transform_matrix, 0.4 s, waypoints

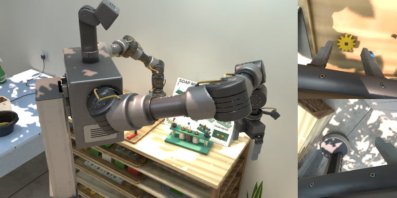R 532 -353 373, 0 0 -100, 0 -100 0, 110. L 510 525 51, 0 0 -100, -48 88 0, 60. Base. Camera -67 -1075 1029, 27 84 -47, 95 -30 2
right matrix: 1.000 0.000 -0.001 0.532 0.000 -1.000 0.001 -0.353 -0.001 -0.001 -1.000 0.373; gripper: 0.110
left matrix: -0.877 -0.481 0.002 0.510 -0.481 0.877 -0.004 0.525 0.000 -0.005 -1.000 0.051; gripper: 0.060
base: 0.000 0.000 0.000

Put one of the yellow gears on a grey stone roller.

left matrix: -0.885 -0.465 0.002 0.511 -0.465 0.885 -0.004 0.524 0.000 -0.004 -1.000 0.018
